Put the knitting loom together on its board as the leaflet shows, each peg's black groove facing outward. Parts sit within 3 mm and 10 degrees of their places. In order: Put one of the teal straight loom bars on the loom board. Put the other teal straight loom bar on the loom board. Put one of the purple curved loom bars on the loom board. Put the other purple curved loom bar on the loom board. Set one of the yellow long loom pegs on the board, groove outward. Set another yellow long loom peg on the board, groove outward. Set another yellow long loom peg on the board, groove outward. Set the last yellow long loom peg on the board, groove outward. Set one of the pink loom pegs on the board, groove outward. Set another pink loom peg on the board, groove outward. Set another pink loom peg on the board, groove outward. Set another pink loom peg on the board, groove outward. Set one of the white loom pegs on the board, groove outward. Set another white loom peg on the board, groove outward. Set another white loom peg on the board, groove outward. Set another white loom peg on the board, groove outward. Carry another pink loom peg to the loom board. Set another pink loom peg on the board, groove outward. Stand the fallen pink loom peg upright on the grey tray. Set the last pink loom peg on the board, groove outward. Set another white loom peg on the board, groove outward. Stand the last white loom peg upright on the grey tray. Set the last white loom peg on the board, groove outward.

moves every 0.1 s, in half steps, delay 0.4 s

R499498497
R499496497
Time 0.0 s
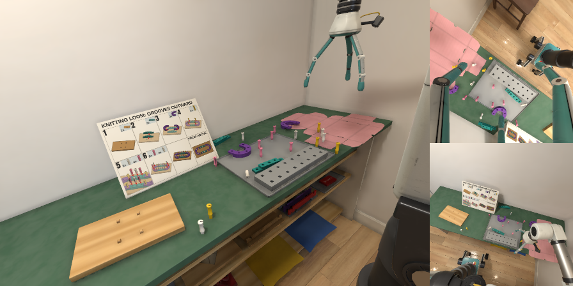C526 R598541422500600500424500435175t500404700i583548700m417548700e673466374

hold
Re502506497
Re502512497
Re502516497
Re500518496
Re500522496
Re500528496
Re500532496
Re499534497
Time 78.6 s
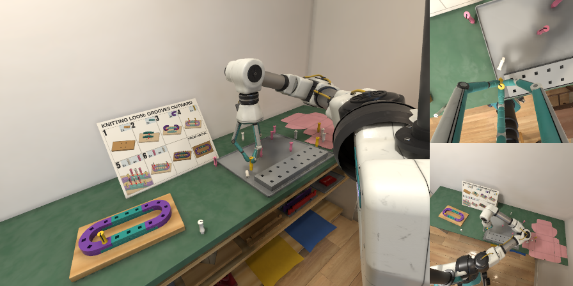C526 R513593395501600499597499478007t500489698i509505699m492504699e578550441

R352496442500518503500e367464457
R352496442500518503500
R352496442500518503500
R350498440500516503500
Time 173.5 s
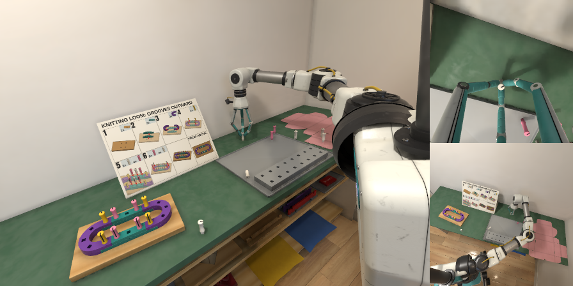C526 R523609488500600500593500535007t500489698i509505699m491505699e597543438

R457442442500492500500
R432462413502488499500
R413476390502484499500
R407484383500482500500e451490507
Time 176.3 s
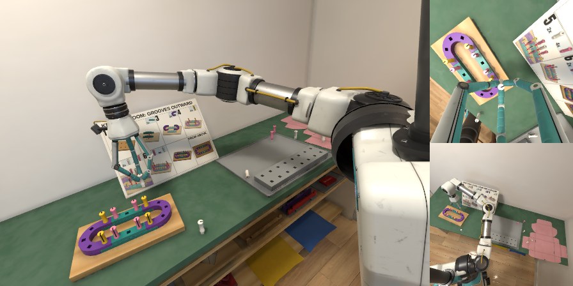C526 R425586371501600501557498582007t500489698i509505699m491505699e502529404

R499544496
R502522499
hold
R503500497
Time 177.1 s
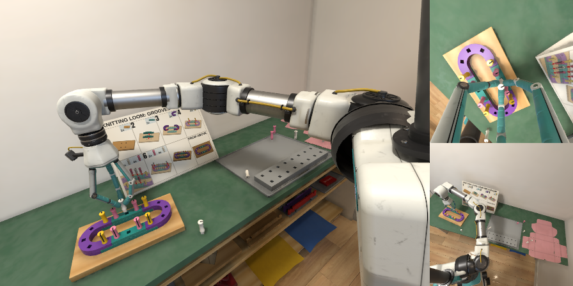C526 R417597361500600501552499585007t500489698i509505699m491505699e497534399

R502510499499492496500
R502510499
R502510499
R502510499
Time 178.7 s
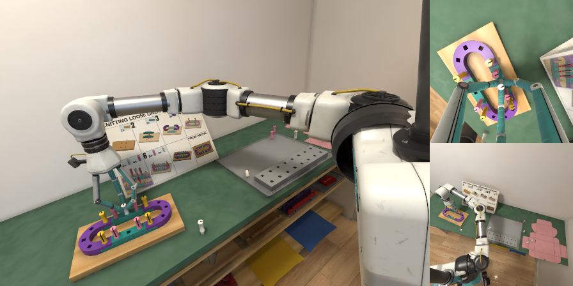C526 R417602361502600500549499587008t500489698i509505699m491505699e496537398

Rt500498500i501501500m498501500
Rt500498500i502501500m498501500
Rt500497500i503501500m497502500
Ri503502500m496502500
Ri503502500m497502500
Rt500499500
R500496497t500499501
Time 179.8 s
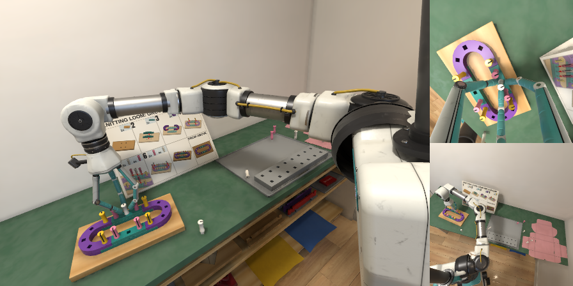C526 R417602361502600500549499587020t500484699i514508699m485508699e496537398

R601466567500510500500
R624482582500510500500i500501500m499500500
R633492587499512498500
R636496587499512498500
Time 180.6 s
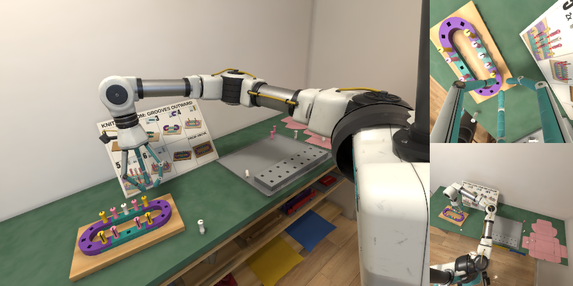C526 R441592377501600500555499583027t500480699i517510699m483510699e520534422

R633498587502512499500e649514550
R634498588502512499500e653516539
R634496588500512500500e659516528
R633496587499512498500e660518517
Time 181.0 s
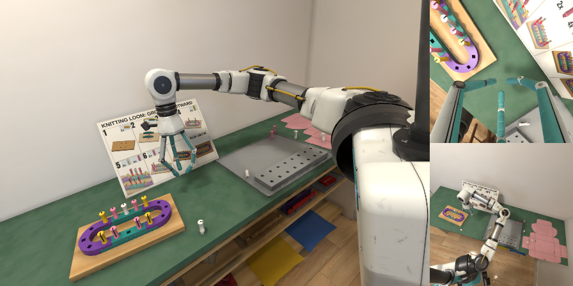C526 R464592393501600500561500579027t500480699i517510699m483510699e544535435

R633496587499510498500e657516504
R633498587500510497500
R636496587502512499500
R636498587502512499500
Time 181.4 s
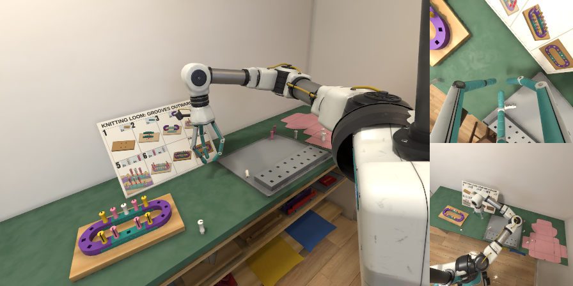C526 R487592409500600500567500575027t500480699i517510699m483510699e572538440

R633498587502512499500
R633498587502512499500
R633496587502512499500
R634496588502512499500
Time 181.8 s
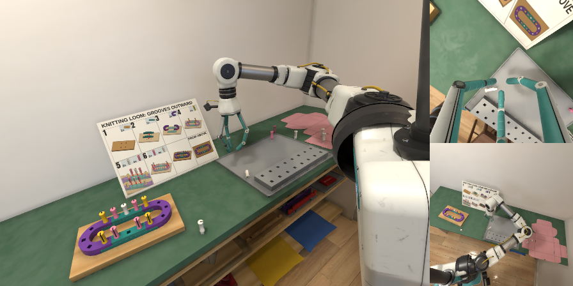C526 R508592422500600500571500571027t500480699i517510699m483510699e592540439

R634496588502512499500e603520445
R634498588502512499500
R633498587500512500500
R635498586500512500500
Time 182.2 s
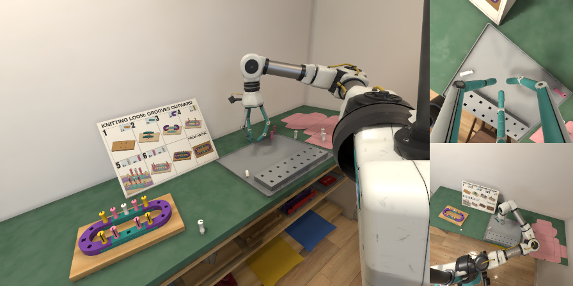C526 R534592440500600500576500564027t500480699i517510699m483510699e622544429

R635498586500512500500e564480446
R635498586502512499500e558456448
R626506582503510497500e547442453
R611516574504510499500
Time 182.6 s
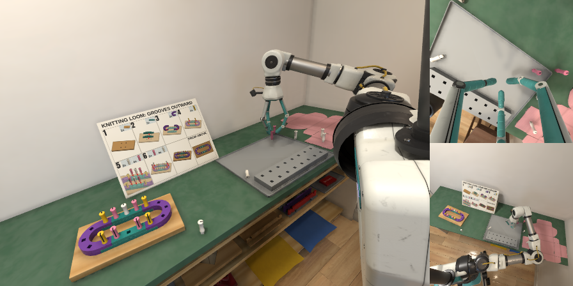C526 R558592456500600500581500559027t500480699i517510699m483510699e636547419

R579534551
R543546529
R518540509
hold
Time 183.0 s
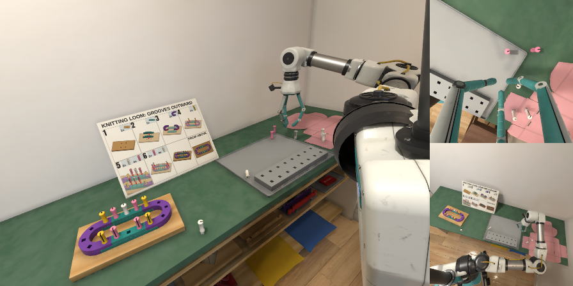C526 R580593470500600499585501553027t500480699i517510699m483510699e645539411

R500504497500500500500
R499498496
hold
hold
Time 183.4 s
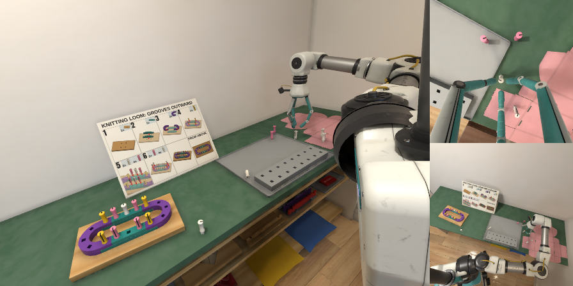C526 R588601476500600500586500551027t500480699i517510699m483510699e647539408

hold
hold
R497496497
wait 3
R500512497
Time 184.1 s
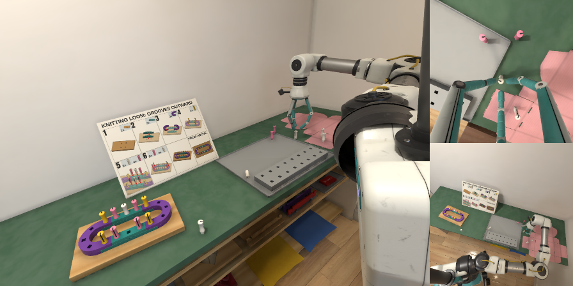C526 R588601476500600500586500551027t500480699i517510699m483510699e647539409

R500528497
R502536496
R500534497t500503500i499499500m502499500
R500522497t500508500i494496500m507496500
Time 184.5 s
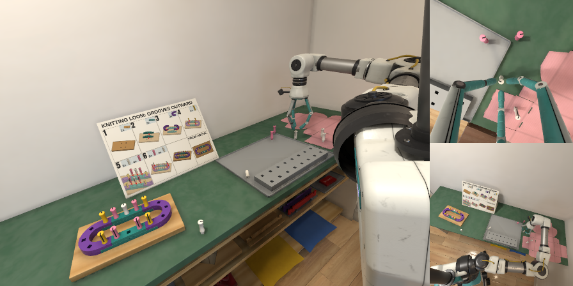C526 R588601476500600500586500551027t500480699i517510699m483510699e647539409

R500510497t500501500i499499500m501500500
R500504497t500505498i493496498m507496498
Rt500502500i499499500m502499500
R500500497t500504501i497499501m503498501
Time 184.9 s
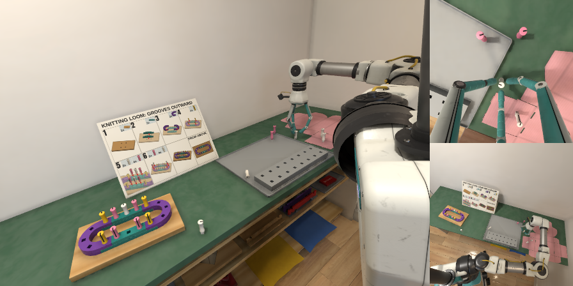C526 R588608476500600500586500551021t500484699i515509699m485508699e647539408

Rt500502501i499499501m502499501
Rt500503500i497498500
Rt500504499i496498499m504498499
Rt500508497i491495496m509495496
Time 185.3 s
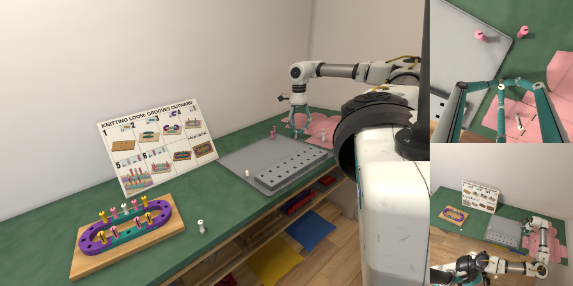C526 R588609476500600500586500551012t500488699i511506698m489506699e647539408

Rt500509496i488493495m513493494
Rm512493495
R500494497e497510505
R500472497
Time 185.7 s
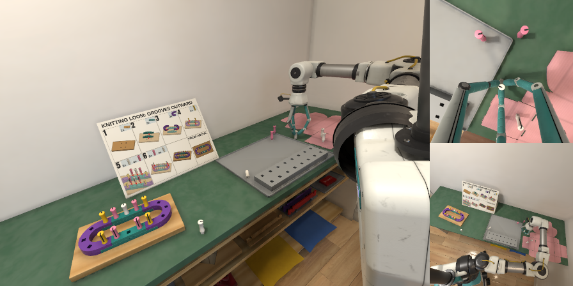C526 R588609476500600500586500551009t500490699i510506699m490506700e647539408

R499448496t500508498
R488430486500496500500
R470430470500492500500
R437448446500484500500
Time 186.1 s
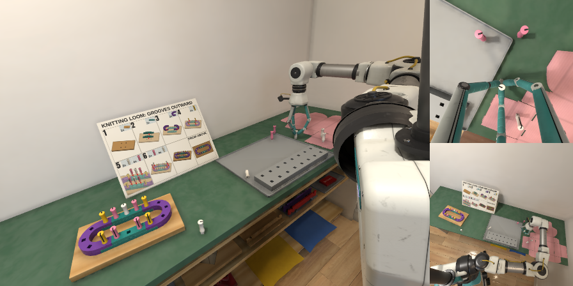C526 R588608476500600500586500551007t500491698i509505699m491505699e648539408

R409468423500478500500e481508521
R389482405500472500500e472508529
R384486399500470500500e464510535
R383488398500470500500e457508542
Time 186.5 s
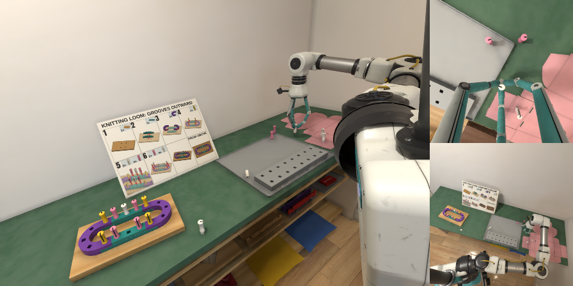C526 R583597472500600500584500555007t500491699i509505699m491505699e647538409

R381488399500470500500e445508549
R381488399500470500500e434510555
R381490396498470501500e421510558
R380488397498470501500e411514562
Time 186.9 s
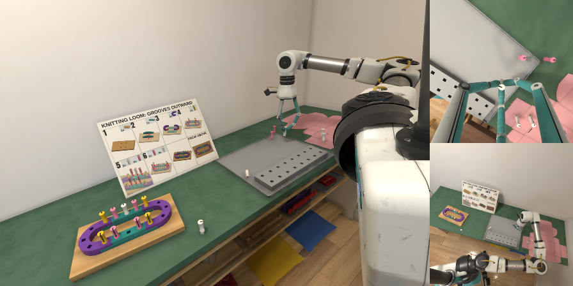C526 R563595456500600501573499568007t500491699i509505699m491505699e641540415

R381488396498470501500
R383488398500470500500
R383490398500470500500
R383490398500470500500
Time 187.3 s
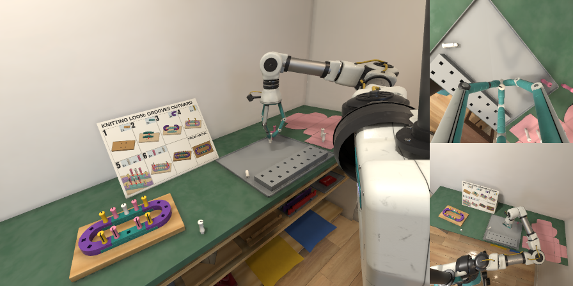C526 R542593439500600501560499580007t500491699i509505699m491505699e628542425

R381490396500470500500
R380488397500470500500e344508532
R380488397500470503500
R383488398500470503500e348484505
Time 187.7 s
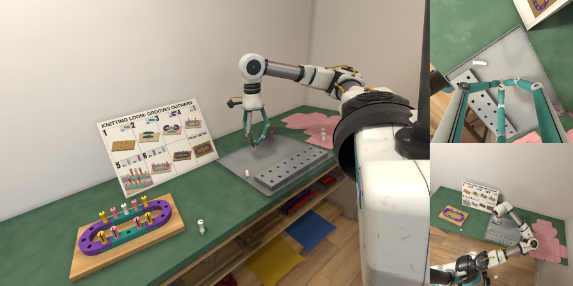C526 R522591421500600501544499590007t500491699i509506699m491505699e604545436

R383488398500470503500e350468493
R383488398500470500500e357460485
R383488398500470500500e355452470
R381490396500470500500e361454462
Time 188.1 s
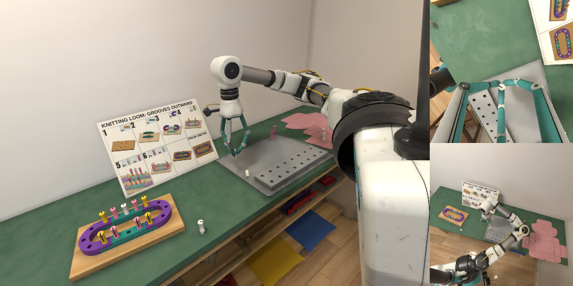C526 R500590404500600501527499596007t500491699i510506699m491505699e575545441

R383490398501472502500e366462453
R383488398501470502500
R383488398500470503500
R383488398500470503500
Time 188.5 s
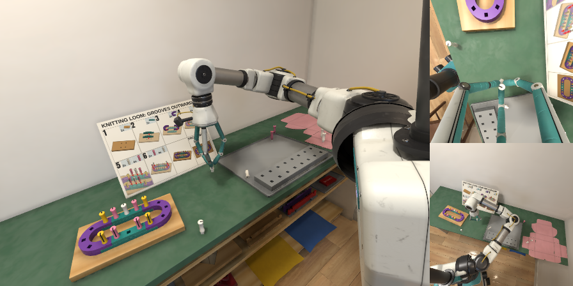C526 R480588387501600502509498600007t500491699i510506699m491505699e548537436

R383490398500470503500i488494495m511495496
R383490398501470502500
R383490398501470502500
R385492401501472502500
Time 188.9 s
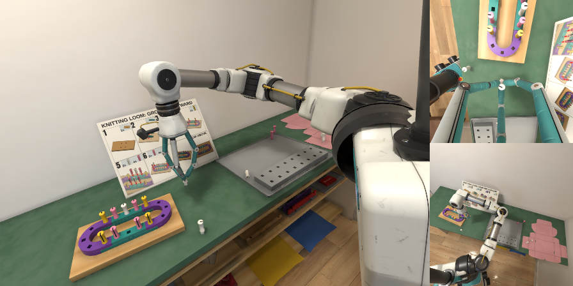C526 R459587369500600502491498600007t500491699i510506699m491505699e524533425

R393498407501472502500
R418518428500478503500
R447542453500486503500
R476560478
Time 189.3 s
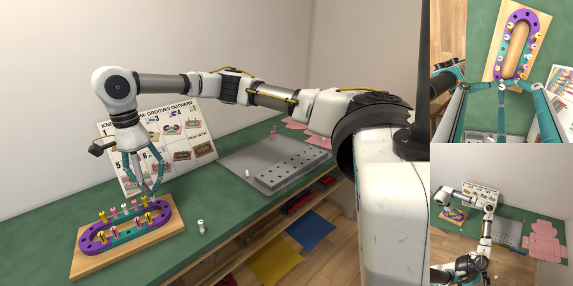C526 R438586352500600502473498596007t500491699i509506699m491505699e504531407

R492560491
R500542497
hold
R502504499m512495495
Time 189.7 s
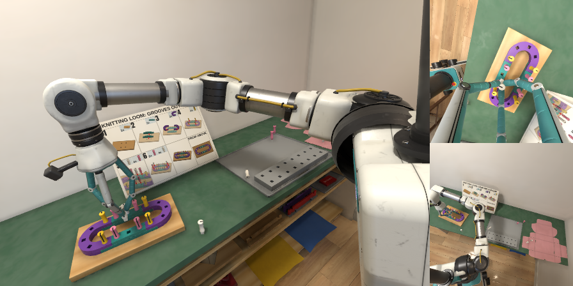C526 R426590343500600502464498593007t500491699i509506699m491505699e496531396

hold
hold
hold
hold
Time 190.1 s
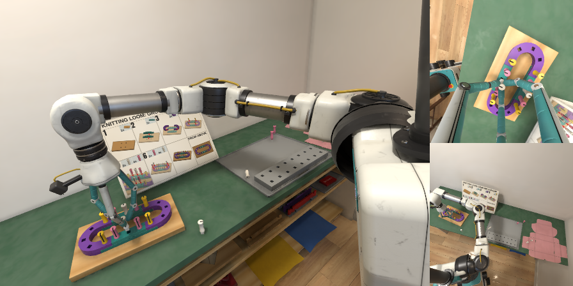C526 R426597342499600502464498593007t500491699i509506699m491505699e495536396

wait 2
R503502497
R503506497500498500500
R502510499
R502510499498498501500
R502510499m512496496
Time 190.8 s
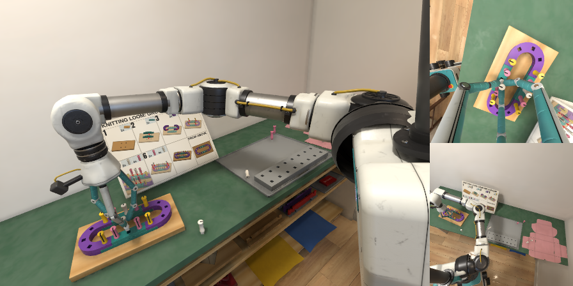C526 R426597342499600502464498593007t500491699i509506699m492505699e495536397

R502510499
R500510497
R500512497
R502512496
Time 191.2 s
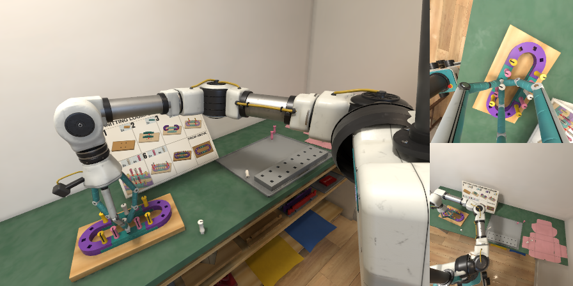C526 R426599343499600501463498593007t500491699i510506699m492505699e496537397

hold
R502504499
hold
hold
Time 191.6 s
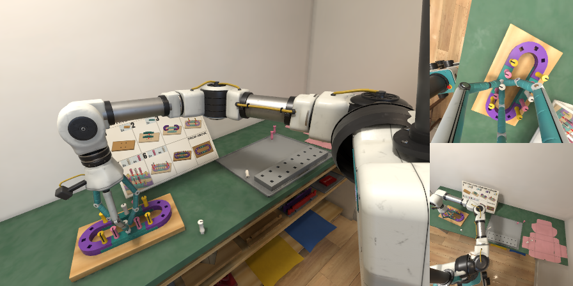C526 R426602343499600501463498593007t500491699i510506699m492506699e496539398

Rt500504499i493496498m506497498
Rt500501500i499500500m501500500
Rt500499500i501500500m499501500
Rt500498500i501501500m499501500
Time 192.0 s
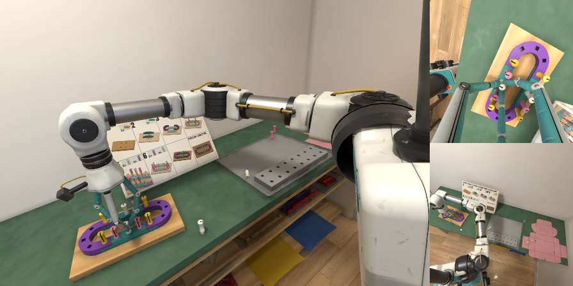C526 R426602343499600501463498593007t500491699i510506699m492506699e496539398

Rt500498500i501501500m498501500
Rt500497500i502501500m498501500
R502498496t500495500i504502500m496502500
Rt500495500i503501500m496501500
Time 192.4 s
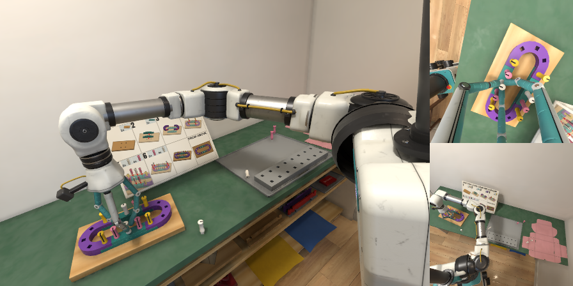C526 R426602343499600501463498593010t500490699i511507699m491507699e496539398

Rm497501500
hold
R502486496t500499500
R503464497
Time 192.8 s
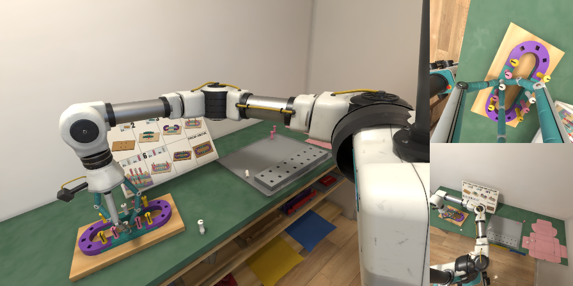C526 R426602343499600501463498593018t500485699i514509699m488508699e496539398

R523446499t500497500i502501500m497501500
R562444503
R603456505500502500500i502501500e547478559
R636474506
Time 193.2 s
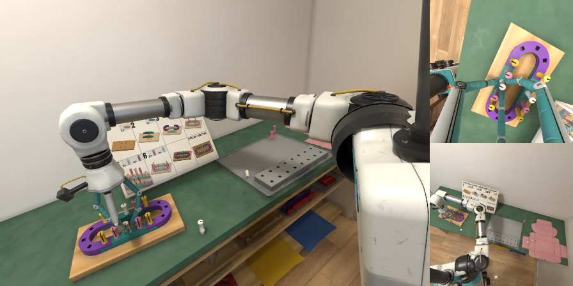C526 R426600342499600501463498593022t500483699i515509699m486509699e496538398

R653488508499502498500
R660496507499502496500
R653504508
R640516505499502496500
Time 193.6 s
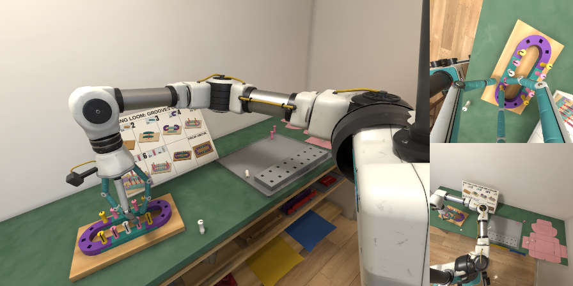C526 R437593343498600501463498593027t500480699i517510699m483510699e500535403

R610532504
R568548500
R533546499499500496500
R510530497
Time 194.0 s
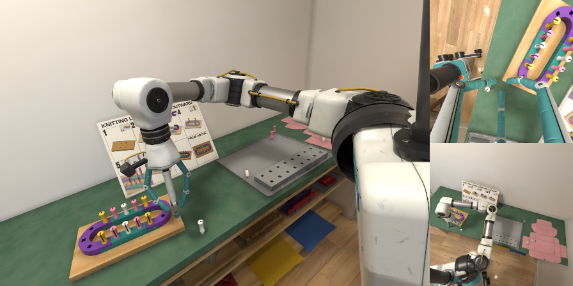C526 R467593345498600501464498593027t500480699i517510699m483510699e515535418

R502512496
hold
hold
hold
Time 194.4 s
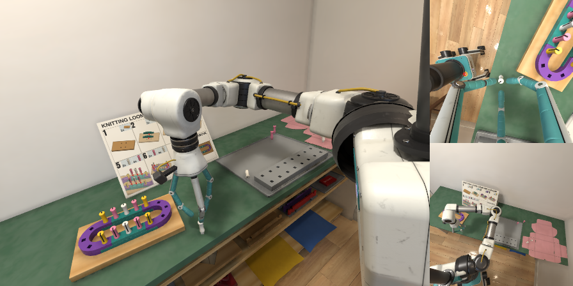C526 R476600345499600500464500593027t500480699i517510699m483510699e518539422

R500512497
R500526497
R500536497
R500534497t500502500i498499500m502499500
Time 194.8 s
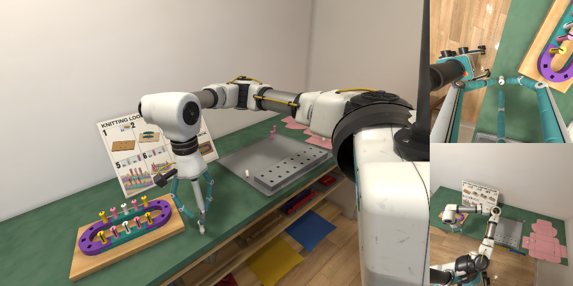C526 R476601345500600500464500593027t500480699i517510699m483510699e518540422

R500524497t500508500i493496500m507496500
Rt500501500i498499500m502499500
R500504497t500505499i493496498m507496498
Rt500503500i497498500m503499500
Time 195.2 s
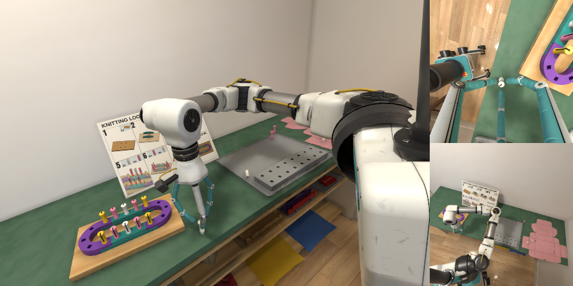C526 R476606345500600500464500593026t500481699i517510699m483510699e518543422

Rm503498501
R500500497t500503501i498499501m502499501
Rt500501499i498499499m502499499
Rt500505498i493496497m507496497
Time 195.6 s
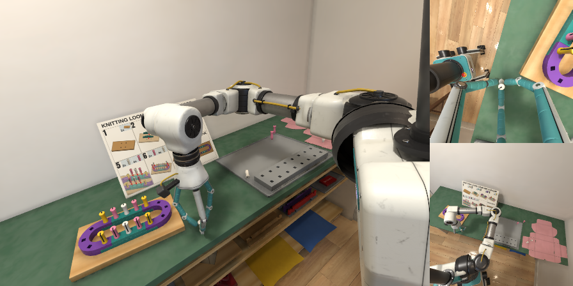C526 R476608345500600500464500593014t500486699i511506698m489506698e518544422

Rt500508496i489494495m510494495
hold
Rt500508498i490494496m510494496
R502494499
R502474499
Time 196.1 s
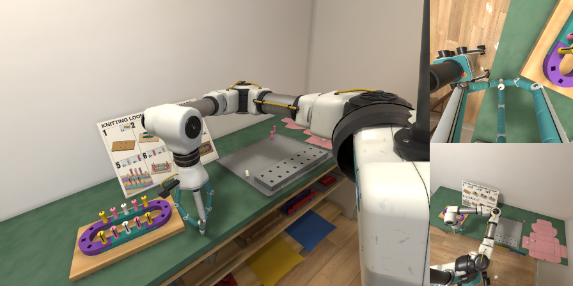C526 R476609345500600500464500593009t500489699i509505699m491505699e518544422

R497450497500502500500
R484420493500512500500e492454491
R463406490502526499500e480442480
R426414484502552499500
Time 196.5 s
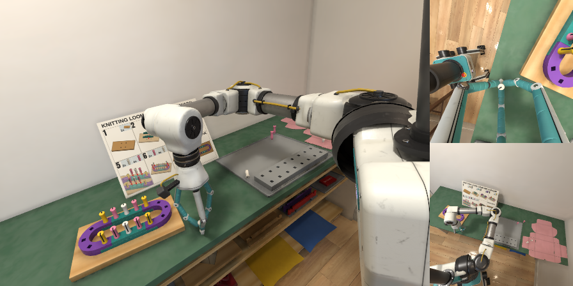C526 R476608345500600500464500593007t500490699i509505699m491505698e518544422

R394434479502574499500
R370458476502590499500
R359474475503596500500
R356482475504600502500
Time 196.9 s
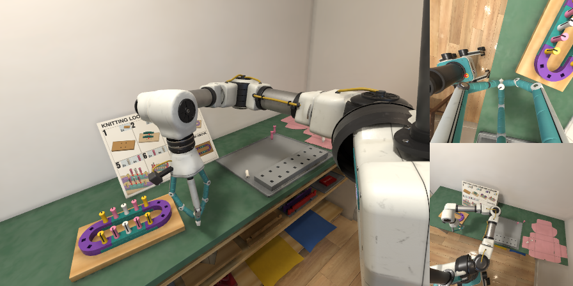C526 R472595344500600500473500596007t500490699i509505699m491505698e515535418

R355486473504600502500
R355486473503600503500
R355488473504600505500
R354490476504600505500
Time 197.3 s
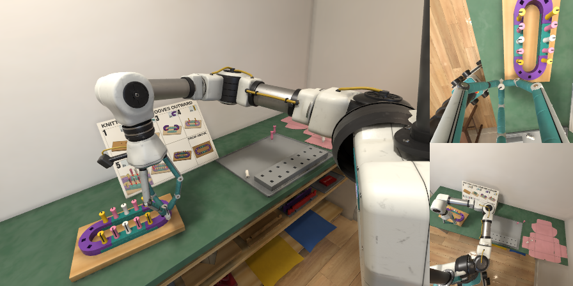C526 R450588341502600500526499597007t500490699i509505699m491505698e503530405

R360498477505598503500
R384520480504582505500
R413544484504562505500
R451558491504536505500
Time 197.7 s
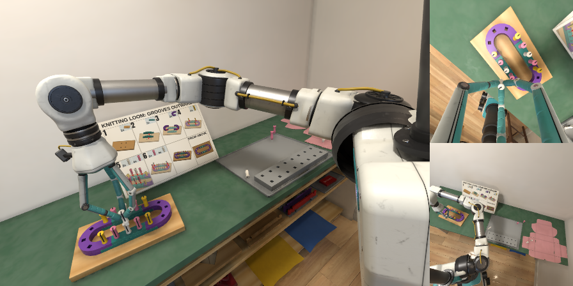C526 R424586337503600501576497565007t500490699i509505699m491505698e491527386

R479560497503516503500
R496540498
hold
hold
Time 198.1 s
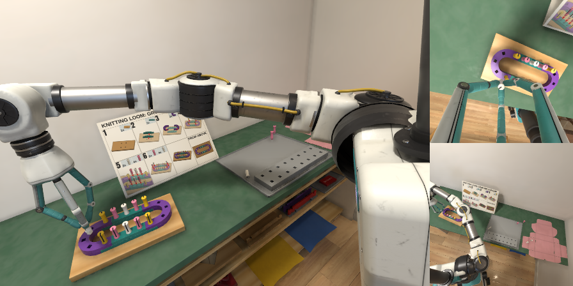C526 R406589334503600501596497527007t500490699i509505699m491505698e484528370

hold
R502500499498498501500t500508497i490493496
R503504500497492503500
R503508500497484505500
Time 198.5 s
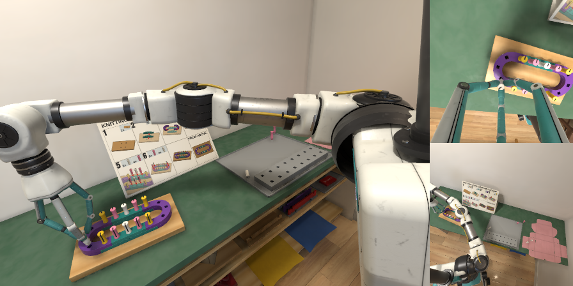C526 R403597334502600502598497519007t500490699i509505699m491505698e483532368

R503510500498484504500
R503512497
R502512499500496500500
R502514499
